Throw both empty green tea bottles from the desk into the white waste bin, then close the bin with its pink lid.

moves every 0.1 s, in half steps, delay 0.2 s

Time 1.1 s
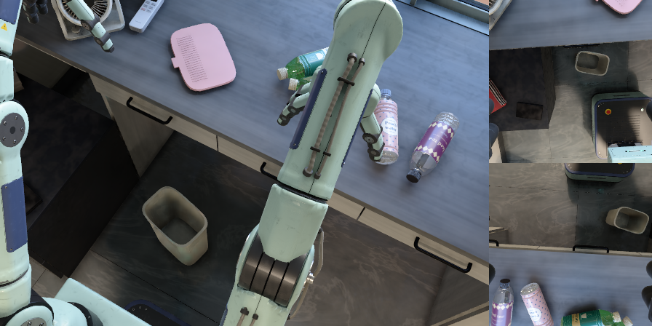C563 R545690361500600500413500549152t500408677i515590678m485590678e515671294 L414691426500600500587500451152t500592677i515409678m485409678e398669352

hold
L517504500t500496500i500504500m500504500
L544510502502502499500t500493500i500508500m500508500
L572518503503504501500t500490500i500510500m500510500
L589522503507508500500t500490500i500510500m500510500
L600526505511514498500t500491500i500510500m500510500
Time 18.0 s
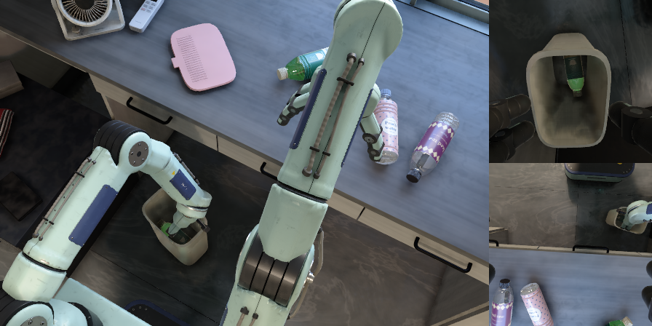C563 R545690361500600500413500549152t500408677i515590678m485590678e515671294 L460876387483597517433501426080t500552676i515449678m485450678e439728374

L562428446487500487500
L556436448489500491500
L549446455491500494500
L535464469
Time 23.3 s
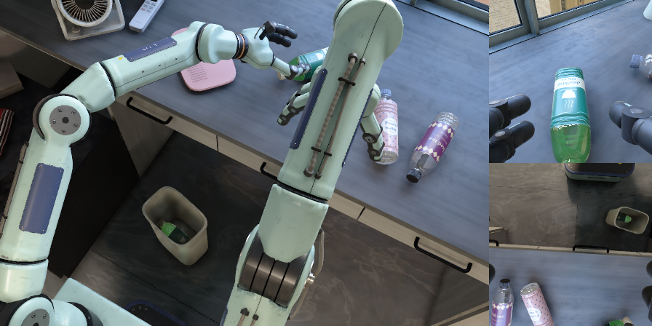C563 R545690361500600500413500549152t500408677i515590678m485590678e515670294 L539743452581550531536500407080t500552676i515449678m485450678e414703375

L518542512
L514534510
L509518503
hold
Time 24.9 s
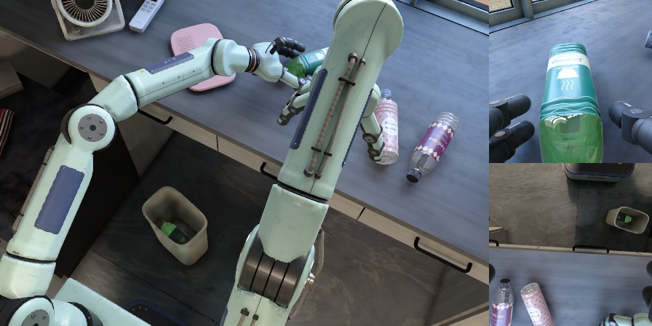C563 R545690361500600500413500549152t500408677i515590678m485590678e515670293 L547761456581550531535500406080t500552676i515449678m485450678e422717379

Lt500495501i500505500m500505501
Lt500491500i500508499m500509500
Lt500489500i500511500m500511500
Lt500488500i500511500m500512500
Lt500488500i500512500m500512500
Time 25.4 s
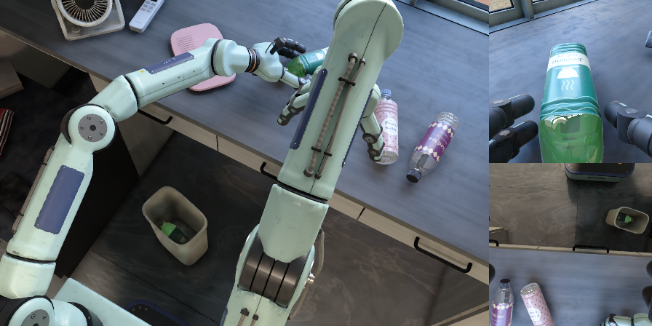C563 R545690361500600500413500549152t500408677i515590678m485590678e515670293 L547761456581550531535500407068t500545677i515455678m485455678e422717379

Lt500499500i500502500m500501500
Lt500491497i500506498m500507498
Lt500481494i500513497m500514496
Lt500473491i500519495m500520494
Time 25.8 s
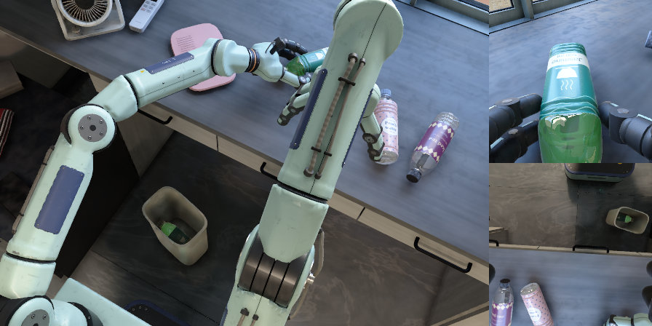C563 R545690361500600500413500549152t500408677i515590678m485590678e515670293 L547761456581550531535500407054t500539677i515462678m485462679e422717379

Lt500475492
Lt500474492i500521495m500521495
Lm500521495
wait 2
L496482498
L492464496
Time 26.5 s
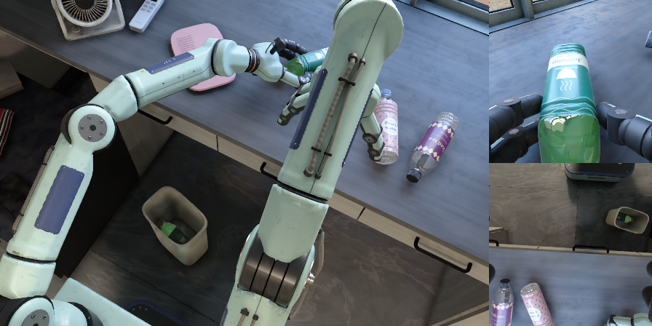C563 R545690361500600500413500549152t500408677i515590678m485590678e515670293 L547761456581550531535500407048t500535676i515464677m485465677e422717379

L487448492
L482442488
L476438485
L469436482
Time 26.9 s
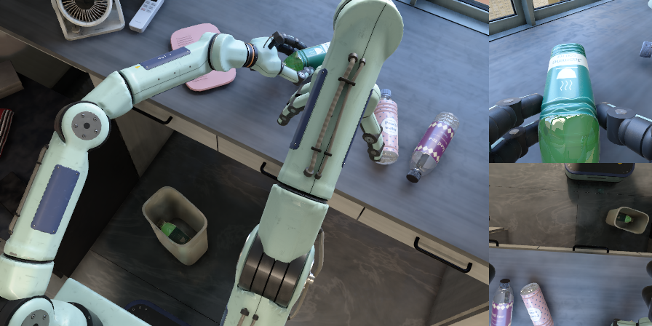C563 R545690361500600500413500549152t500408677i515590678m485590678e515670293 L545754455581550531536500407048t500535676i515465677m485465677e421713378

L468444481499502503500
L473456482e470466491
L485478488e481484496
L493492497e492496498
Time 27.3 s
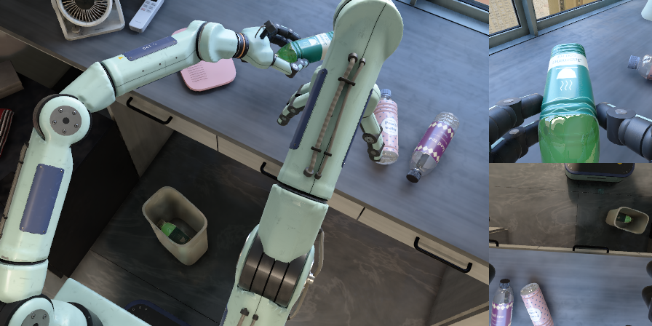C563 R545690361500600500413500549152t500408677i515590678m485590678e515670293 L539741451581550530535500406047t500535676i515465677m485465677e414702375

Le500502500
hold
hold
hold
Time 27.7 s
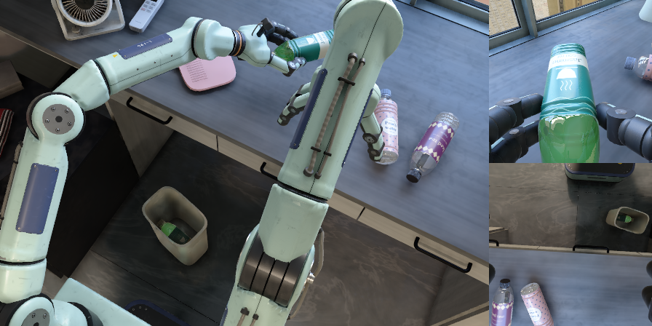C563 R545690361500600500413500549152t500408677i515590678m485590678e515671294 L538740451581551530535500406047t500535676i515465677m485465677e412700374

hold
L501502497
hold
L500500500
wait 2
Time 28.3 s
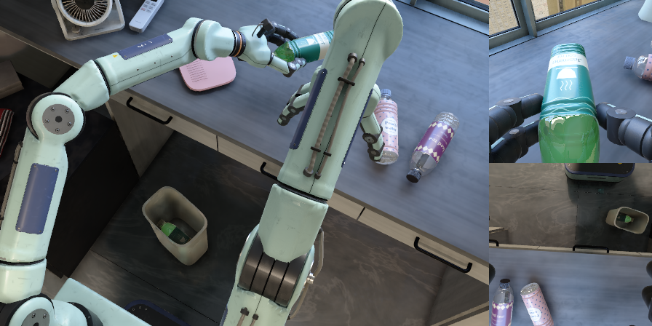C563 R545690361500600500413500549152t500408677i515590678m485590678e515671294 L538740450581551530535500406047t500535676i515465677m485465677e412700374

hold
L481480486499500503500
L458462470498502504500
L438450455499504506500
L430456446497508509500
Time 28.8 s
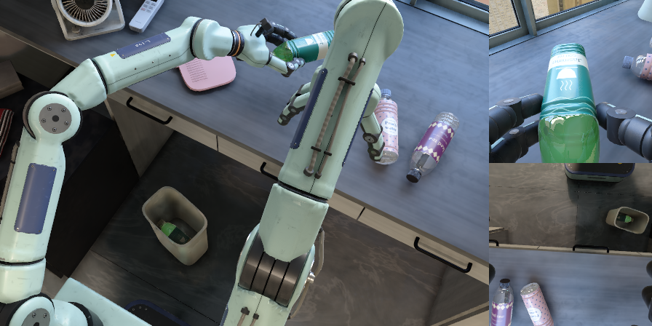C563 R545690361500600500413500549152t500408677i515590678m485590678e515671294 L535737449580552530535500406047t500535676i515465677m485465677e410698374

L421466440496510512500
L415476434494510513500
L413484431494512516500
L413488428493514519500e434460463
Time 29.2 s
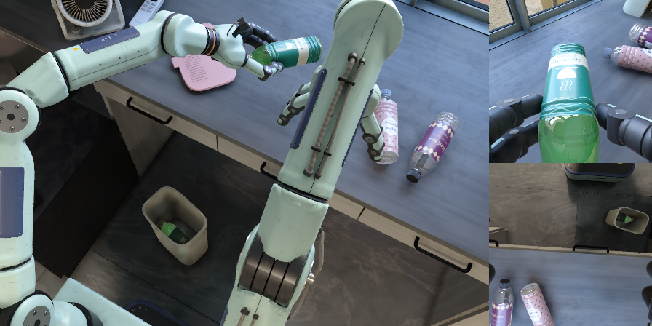C563 R545690361500600500413500549152t500408677i515590678m485590678e515671294 L520729437578557525530501405047t500535676i515465677m485465677e396685368

L413496428493516519500
L413504428493516519500
L413508428495516521500
L415508427495516521500
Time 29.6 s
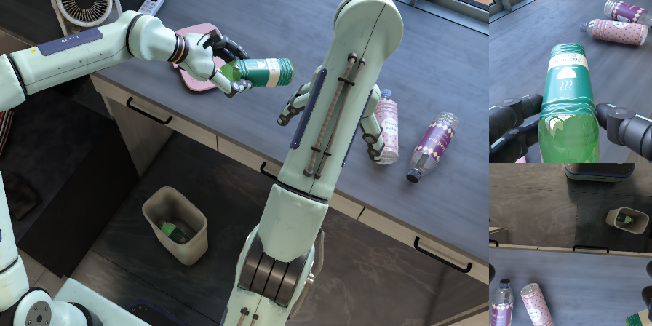C563 R545690361500600500413500549152t500408677i515590678m485590678e515671294 L501728422573567517522501402047t500535676i515465677m485465677e381675359

L416510429495514521500
L414514430495514521500
L416518429496516522500
L416522429496516522500
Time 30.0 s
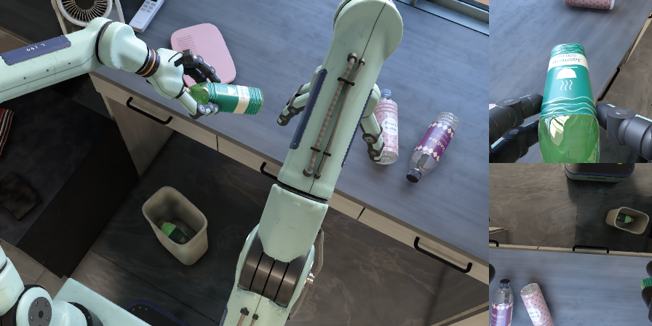C563 R545690361500600500413500549152t500408677i515590678m485590678e515671294 L483730407564576509512501401047t500535676i515465677m485465677e371667347

L415530432497516521500
L418538435497514521500
L420550438497514521500
L424560445499516520500
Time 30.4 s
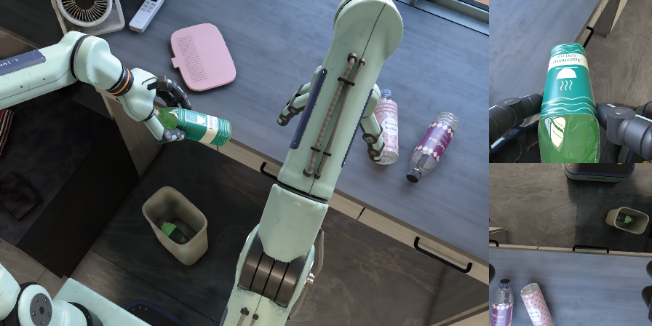C563 R545690361500600500413500549152t500408677i515590678m485590678e515671294 L465736393553585502502501400047t500535676i515465677m485465677e365660334

L434576455499516520500
L444588467500514522500
L458598480500514522500e491518537
L469604490502514521500
